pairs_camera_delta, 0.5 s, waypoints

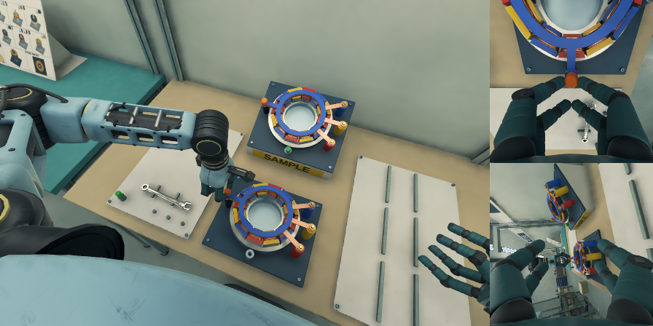R 384 164 448, -54 -52 66, 15 71 68, 69, tips 19 -43 131, 19 43 131, -19 42 131, -19 -42 131. L -65 68 609, 0 55 83, -38 77 -51, 13, tips 19 15 130, 19 -15 131, -19 -8 129, -19 8 128. Base. Camera 1529, 0 -55 -83

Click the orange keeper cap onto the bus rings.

R: position x=+0 y=+0 z=+0 grip=+1 thumb thumb_x=+0 thumb_y=+0 thumb_z=+0 ring ring_x=+0 ring_y=+0 ring_z=+0 | L: position x=+0 y=+1 z=+2 grip=-13 thumb thumb_x=+0 thumb_y=-4 thumb_z=-1 index index_x=+0 index_y=+8 index_z=-2 middle middle_x=+0 middle_y=+0 middle_z=+0 ring ring_x=+0 ring_y=+1 ring_z=+0 | base forward=+0 left=+0 turn_left=+0.0
